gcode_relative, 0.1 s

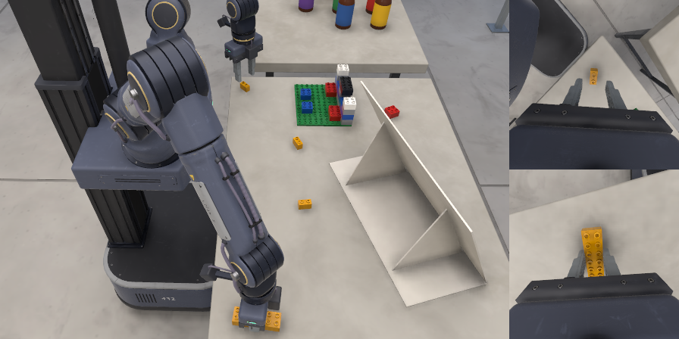R 319 -546 19, 0 -1 -100, 13 99 -1, 30. L 265 212 58, 1 0 -100, 74 67 0, 42. Base. Camera 328 -894 851, -2 67 -75, 100 3 0

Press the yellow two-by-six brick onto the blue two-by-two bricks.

T1 G91 G1 X-0.1 Y1.9 Z11.0 A0.0 B0.0 C-1.0 S0.1
